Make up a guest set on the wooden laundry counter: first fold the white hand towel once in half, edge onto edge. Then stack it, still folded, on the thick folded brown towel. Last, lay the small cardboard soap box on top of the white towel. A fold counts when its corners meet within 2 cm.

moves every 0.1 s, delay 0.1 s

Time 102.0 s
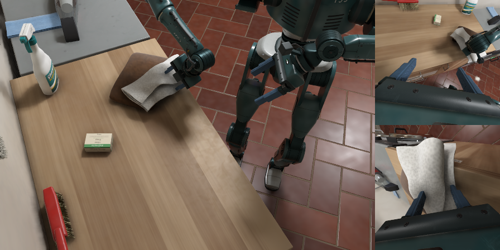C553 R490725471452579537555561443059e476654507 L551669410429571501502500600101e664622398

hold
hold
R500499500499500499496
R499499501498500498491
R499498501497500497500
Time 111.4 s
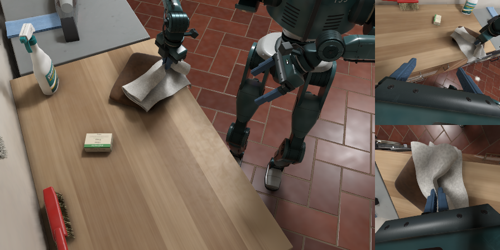C553 R484713477481597512568522430005e484649543 L551669410429571501502500600101e664623398

R491489510495501493500
R490491511495500491500e514504521
R489493511494500491500e515505522
R489496510494500492500e513505517
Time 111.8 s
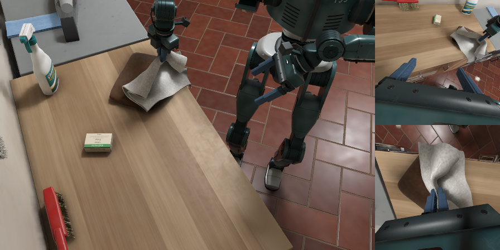C553 R480709482492599506569510429005e489649552 L551669410429571501502500600101e664623398

R491496508495500493500
R495498505497500496500
hold
hold
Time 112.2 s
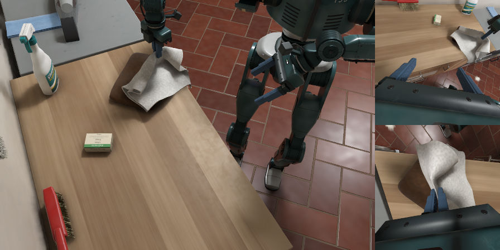C553 R477707485500600500570500428005e493651558 L551669410429571501502500600101e664622398

hold
hold
R500500500500500499500
hold
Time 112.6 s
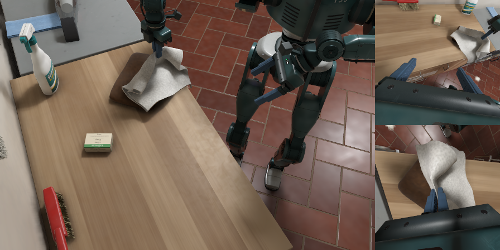C553 R477707485499600500570500428005e493651558 L551669410429571501502500600101e664622398

hold
hold
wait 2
R498500502498500498500
R495500505496500497500
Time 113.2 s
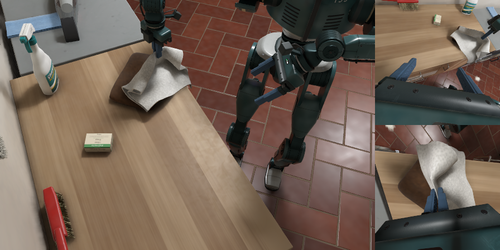C553 R477707485500600500570500428005e493651558 L551669410429571501502500600101e664622398

R493501508494500495500
R492502508493500494500
R491502509493500493500
R491502509493500494500
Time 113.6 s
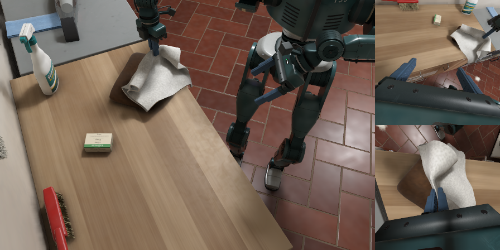C553 R474708488508599492569489429005e497652562 L551669410429571501502500600101e664622398

R492504508493500494500
R493506508493500494500
R492507508494500494500
R492506507494500494500
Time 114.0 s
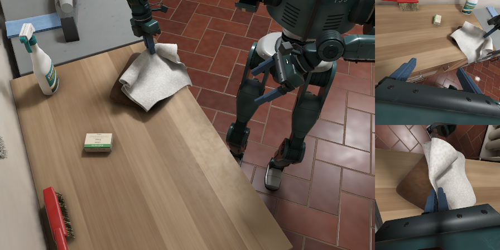C553 R471710491517597482568476430005e500653565 L551669410429571501502500600101e664622398

R493505506494500495500e504507503
R495505505495500496500e503506502
Re502505501
hold
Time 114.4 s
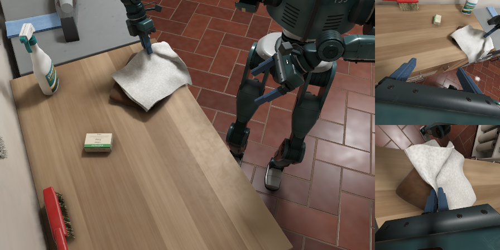C553 R468712494523594475566466433005e502655566 L551669410429571501502500600101e664623399

hold
hold
hold
hold
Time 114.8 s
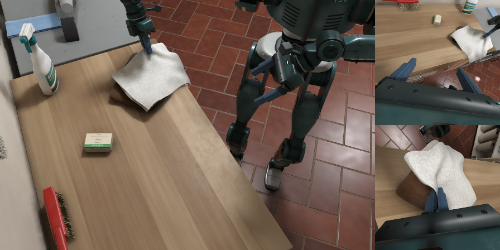C553 R468712494523594475566466433005e502656566 L551669410429571501502500600101e664622398

hold
hold
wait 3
R498503503496500496500
R495506505493500493500
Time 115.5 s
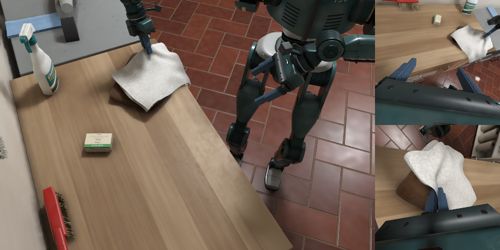C553 R468712494523594475566466433005e502656566 L551669410429571501502500600101e664622398

R494508505491501491500
R495509504490500491500
R496510504491500491500
R497509503492500493531
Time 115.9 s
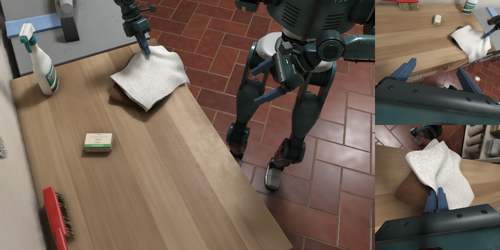C553 R466715496534587465561451437005e502658566 L551669410429571501502500600101e664622398

R498505501496500496500
hold
R500500500500500500500
hold
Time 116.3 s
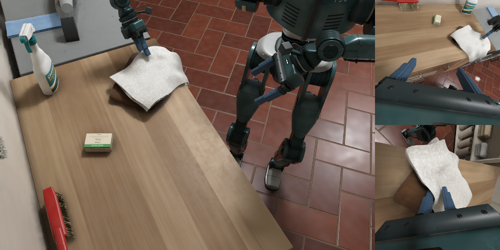C553 R465718497540582459557443441028e501660565 L551669410429571501502500600101e664622398

hold
R500499500
R499496502
R497492504
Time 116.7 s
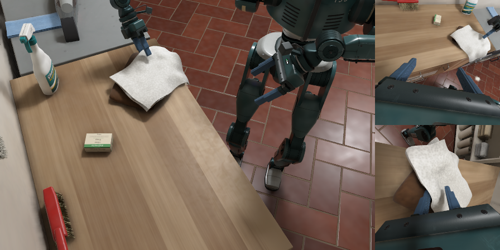C553 R465718497540582459557443441036e502660565 L551669410429571501502500600101e664622398

R494489506
R492486507500500500504
R487485504499501501500
R481486500497502503507
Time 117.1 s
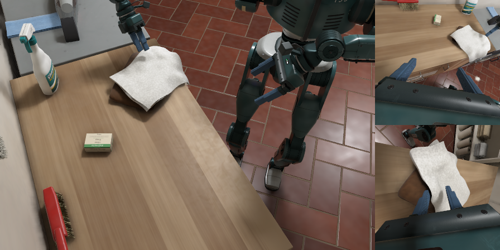C553 R462713499539582458557443441040e502659566 L551669410429571501502500600101e664622398

R475487495496504504500
R470488491495505505504
R469491487494505505500e489505488
R470496483494505504503
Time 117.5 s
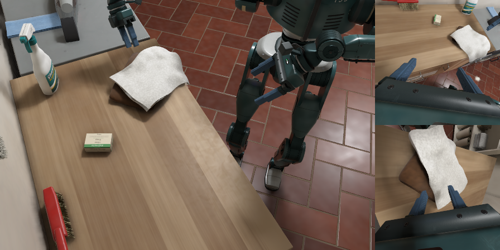C553 R452707497532581451557442441051e499659563 L551669410429571501502500600101e664622398

R472501480494506503500
R473504478494505503500
R477504481494504502500
R482503485495503502500
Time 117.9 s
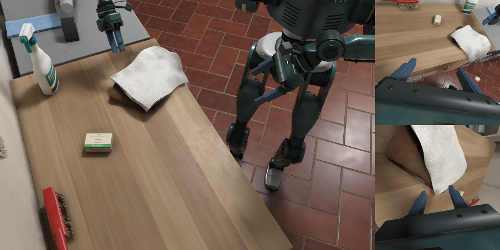C553 R440708488525578442556440443054e493660556 L551669410429571501502500600101e664622398

R490502491
hold
R500500500500501500500
hold
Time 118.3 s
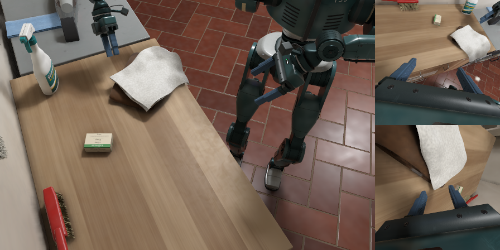C553 R436708485523576439555438444054e490659553 L551669410429571501502500600101e664622398

hold
R500505494500500499500
R500511488501499498496
R500515483501499497500
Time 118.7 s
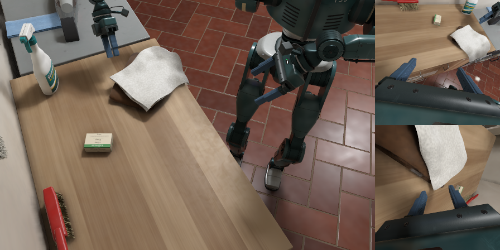C553 R437710484523576439554438443054e490659552 L551669410429571501502500600101e664622398

R500516481501499496497
R500516481501499496500
R500515482501499497500
R501513487
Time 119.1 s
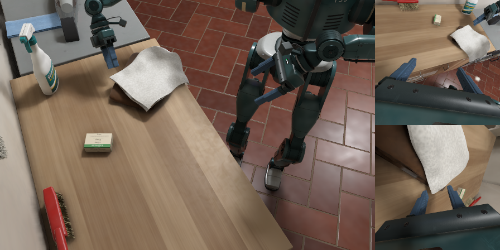C553 R437717476529576441552436443048e485657545 L551669410429571501502500600101e664622398

R502509491
R503508494
R503508494
R503508494
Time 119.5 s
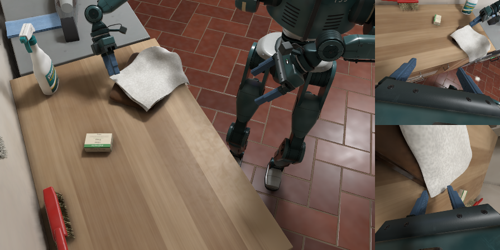C553 R437720472529576441552436443048e483655541 L551669410429571501502500600101e664622398

R503508494
R503507494
R503508495e497494495
hold
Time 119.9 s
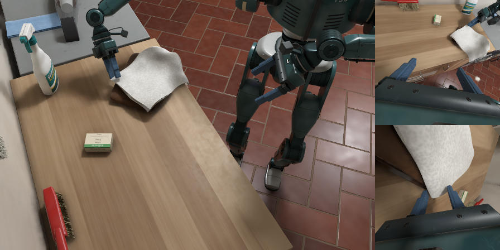C553 R438722470529575441552436443047e482655539 L552669410429570501502501600101e664622398

R502508498
R502508498500500499500
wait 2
R502505498
R501502499
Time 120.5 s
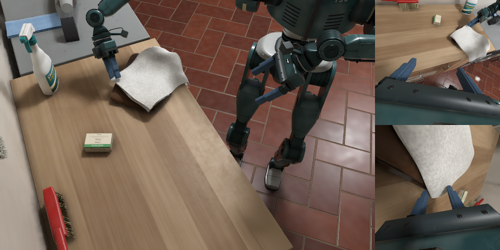C553 R438722470529576441552436443046e482653538 L552669410429570501502500600101e664622398

R501499500
R500496500500500500497
R501492500
R501490500
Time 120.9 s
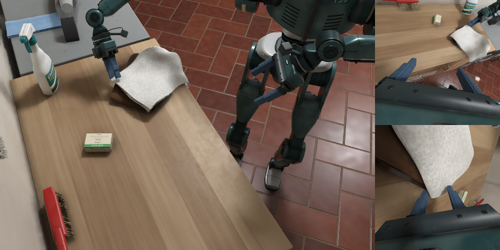C553 R438722470529576442551436443046e482654539 L551670410429571501502500600101e664622398

R501492500
R501493498499500499495
R503496497
R504499495498500499497
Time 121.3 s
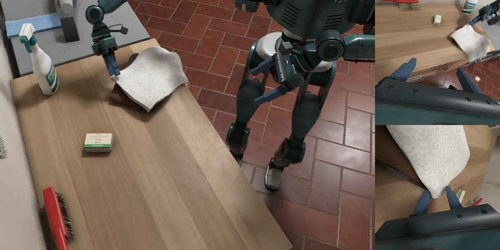C553 R439718469529575441551436443039e483654541 L551669410429571501502500600101e664622398

R505502495498500498500
R504503495
R502502497499500499500
R501501499
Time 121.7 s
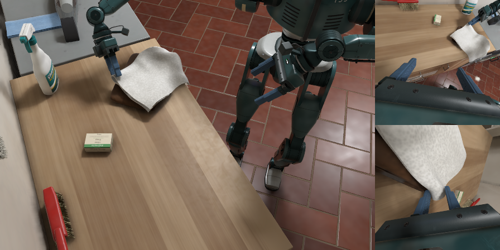C553 R441718468531574440550433444036e483654540 L551669410429571501502500600101e664622398

hold
hold
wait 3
R499498501499501500500
R498496502497501499500
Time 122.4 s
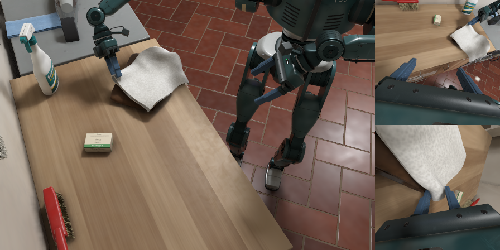C553 R441719467531573439550433445036e483654540 L551669410429571501502500600101e664622398

R498494503496501498500
R497494503495502498497
R498495503495502499500
R498496503496502499500
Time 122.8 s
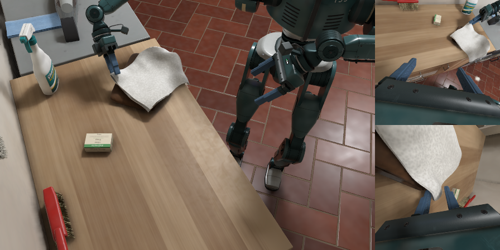C553 R440716468531568434547428448033e483655542 L551669410429571501502500600101e664622398

R499497501
hold
hold
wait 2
R499501501500500500494
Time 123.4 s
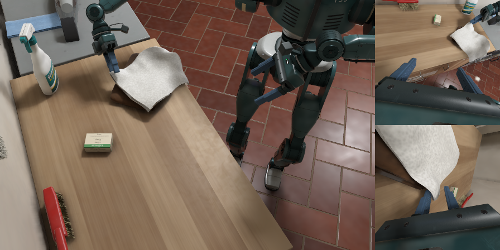C553 R440715469531566432546427449033e484655543 L551669410429571501502500600101e664622398

R499503501500500500488
R499503501
R499503501500500500492
R499504501
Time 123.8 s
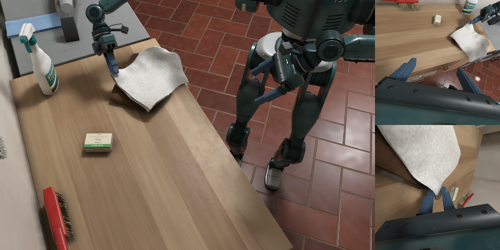C553 R439716469531566432546427449017e484655542 L551669410429571501502500600101e664622398

R499504501500500500493
R499503501500500500493
R499503501500500500503
R499502501
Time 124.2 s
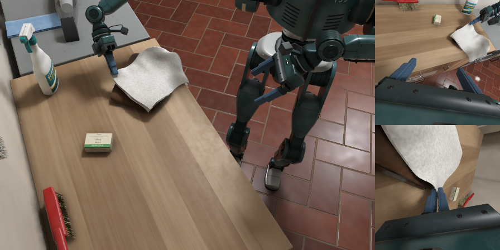C553 R439718470531566432546427449006e483655541 L551669410429571501502500600101e664622398

hold
hold
R500500500500500500495
hold
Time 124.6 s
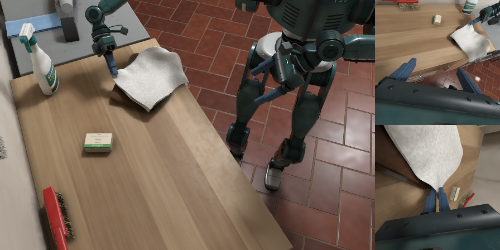C553 R438718470531566432546427449008e483655541 L551669410429571501502500600101e664622398

hold
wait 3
R498500496501499502500
R496500492502498504500
R494500489503497505500
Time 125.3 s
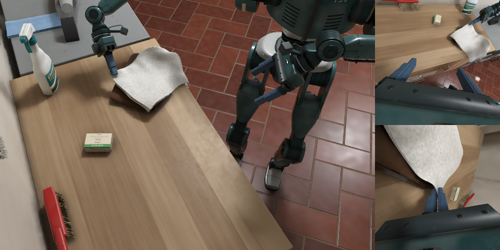C553 R438718469530567432546427449004e483655541 L551669410429571501502500600101e664622398

R493500489504496506500
R493500488503496506500
R494501487502495506500
R495501487502495506500
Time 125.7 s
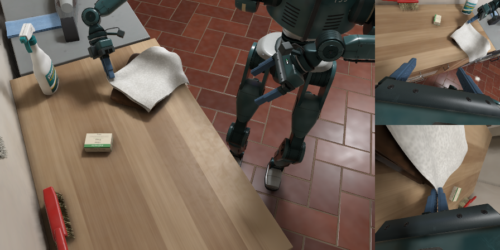C553 R436718465529572437555434449004e481652535 L551669410429571501502500600101e664622398

R494500487502495506500
R494500488502496505500
R496500490502496504500
R498500494
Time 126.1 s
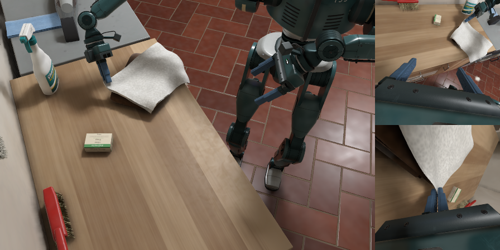C553 R433718459527576441563439452004e478650528 L551669410429571501502500600101e664622398

R499500498
R499500500500500501500
hold
hold
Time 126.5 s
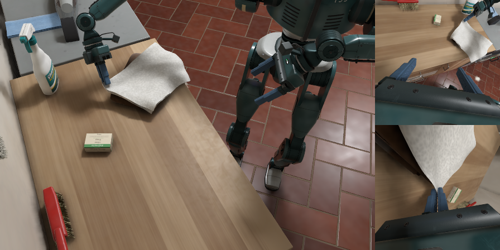C553 R433718458527577442565441452004e478649526 L551669410429571501502500600101e664622398

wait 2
R498500496500498502500
R495500492500496504500
R493500488501494505500
R493501487501494506500
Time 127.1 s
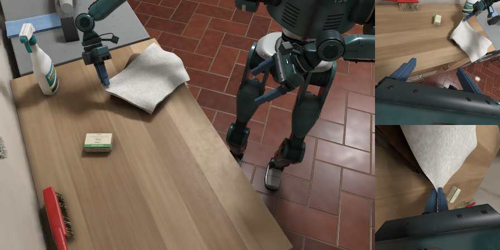C553 R432718456527578443568443454004e477648524 L551669410429571501502500600101e664622398

R494501486501493506500e498502483 Le500500500
R494500487501493506500e498504483
R494500488501494506500e499503484
R495499489500495505500e499501488
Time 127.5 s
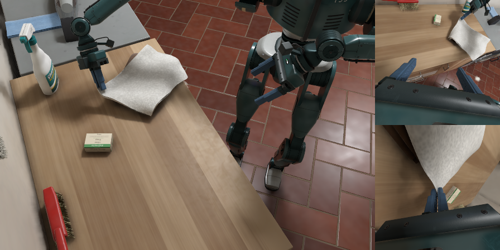C553 R429718451526581447577449460004e476649516 L551669410429571501502500600101e664622398

R498500494e500501493
Re500500497
R499500500500500501500
hold
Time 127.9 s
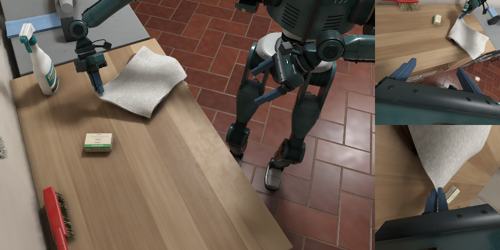C553 R428718448525582448580453464004e476649512 L551669410429570501502500600101e664623399

hold
R500500500
hold
R500503501
R500505502
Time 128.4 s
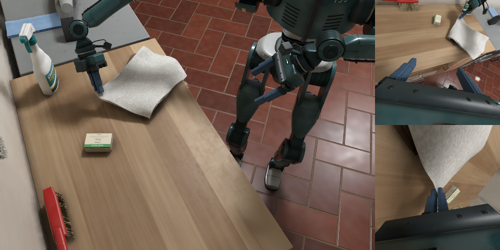C553 R428718448524582448581453464004e476649513 L551669410429571501502500600101e664623398

R500506502e501505501
R500505502500500500524e501505502
R500504502e501504501
hold
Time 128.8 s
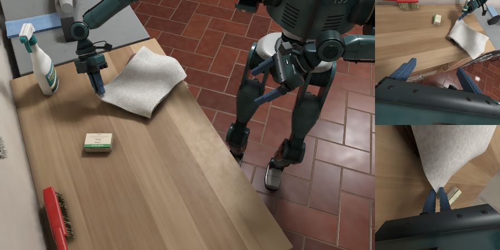C553 R428721449524582448581453464015e476650513 L551669410429571501502500600101e664623399

hold
R500499500
R498495503
R495490508
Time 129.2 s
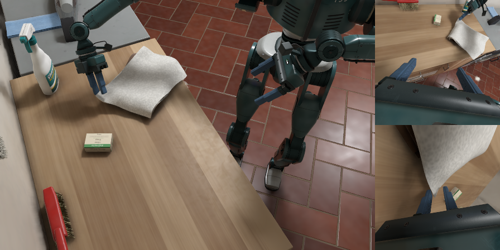C553 R428721449524582448581453464028e476650513 L551669410429571501502500600101e664622398

R493485512
R496483514501499501500
R509481515506498503500
R524480515510497505500
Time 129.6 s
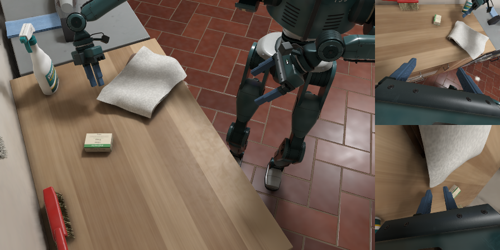C553 R426715453524582449581454464028e476649516 L551669410429571501502500600101e664622398

R529480514511497507500
R527482513510497507500
R517489509507498505500
R507496504
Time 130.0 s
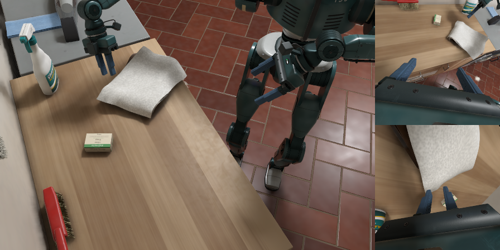C553 R436707459518591462586467462028e480649533 L551669410429570501502500600101e664622398

hold
hold
hold
hold
R501501500
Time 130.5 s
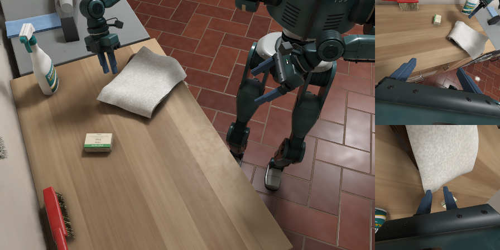C553 R438706460517592464587469461028e480650535 L551669410429571501502500600101e664622398

R505503501502500499500
R512507504504501499500
R519510506505501500500
R525512509507501500500e505499512 Le500501500
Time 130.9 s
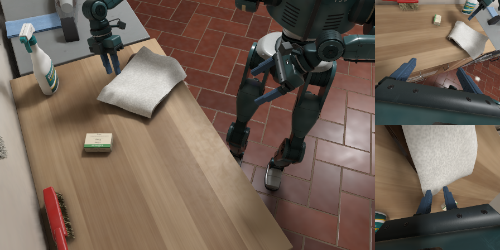C553 R441708461517593468586470460028e480650535 L551669410429571501502500600101e664622398

R530513510508501500500e505497514
R534513513510501501500e506495515
R536510515510501502500e507492516 Le500498501
R538509518510502503500e509490516
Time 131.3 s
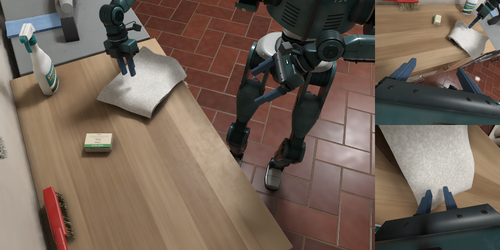C553 R454713466515597479586477455028e483649541 L551669410429571501502500600101e664622398

R539507519510502504500e509488515
R538503517509501505500e508485513
R537502517508500505500e508483512
R534501516507499505500e507484510
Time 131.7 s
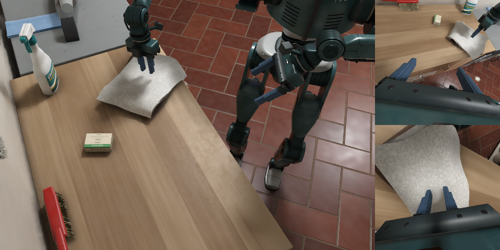C553 R470715473508599492586489451028e486644548 L551669410429570501502500600101e664622399

R529499514506499505500e505485505
R524498511504499504500e505486505
R518499508503499502500e503489502
R511499505502500501500
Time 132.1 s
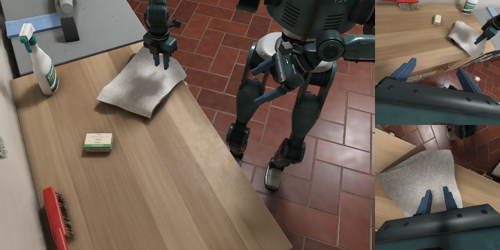C553 R482715479501600499587499451028e489637551 L551670410429571501502500600101e664622399

hold
R501500501500500500500
hold
hold
R497505506500499500497
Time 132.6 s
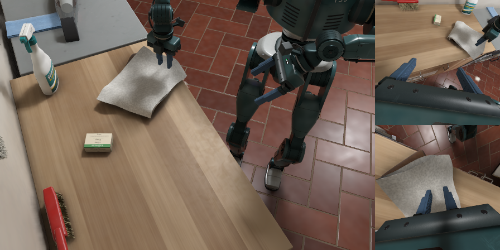C553 R484715480500600500587500451028e489636551 L551669410429571501502500600101e664622399

R494509512500498500494
R492511516500498500500
R493511515500498500500
R496510509
